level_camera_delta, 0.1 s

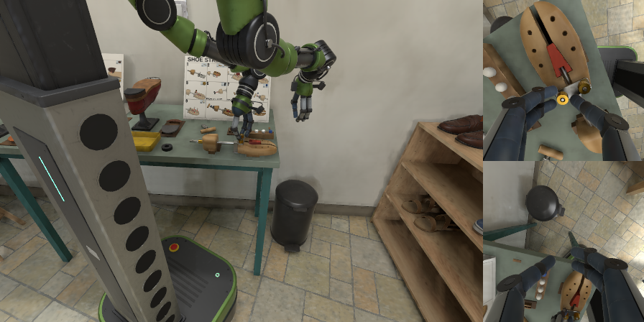R 230 348 840, 1 100 0, 28 -1 -96, 23, tips 0 -21 146, 12 19 146, -12 19 146. L 9 405 790, 0 100 0, -59 0 -81, 19, tips 0 19 145, 12 -17 147, -12 -17 147. Base. Camera 1265, 1 56 83, 100 -2 0

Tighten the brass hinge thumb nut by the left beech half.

R500500500500500500499t500500500i500500500m500500500 L500500500500500500499t500499501i500499500m500500500 B500500500
